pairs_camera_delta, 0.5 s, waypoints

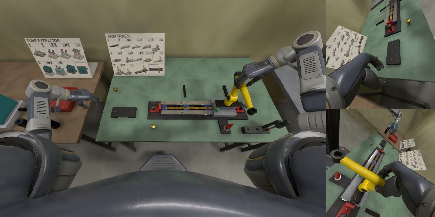R 408 -118 597, 0 47 88, -100 1 -1, 23, tips 15 29 124, 23 66 125, 6 66 125, -10 38 58, -22 42 51. L -428 -20 701, -1 47 88, -86 44 -24, 32, tips 15 -23 125, 24 -70 125, 6 -70 126, -10 -40 66, -21 -39 59. Base. Head 0 62. Camera 745, 0 -47 -88

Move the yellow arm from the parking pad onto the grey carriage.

R: position x=-2 y=+5 z=+4 rotation rx=+0.0 ry=+0.1 rz=+0.0 grip=-15 thumb thumb_x=+2 thumb_y=+21 thumb_z=-7 index index_x=-2 index_y=-11 index_z=-4 middle middle_x=+0 middle_y=-10 middle_z=-5 ring ring_x=+0 ring_y=+1 ring_z=+0 little little_x=+0 little_y=+0 little_z=+0 | L: position x=+0 y=+0 z=+0 rotation rx=+0.0 ry=+0.2 rz=+0.4 grip=+1 thumb thumb_x=+0 thumb_y=+0 thumb_z=+0 index index_x=+0 index_y=+0 index_z=+0 middle middle_x=+0 middle_y=+0 middle_z=+0 ring ring_x=+0 ring_y=+0 ring_z=+0 little little_x=+0 little_y=+0 little_z=+0 | base forward=+0 left=+0 turn_left=+0.0 | head pan=+0.7 tilt=-0.7
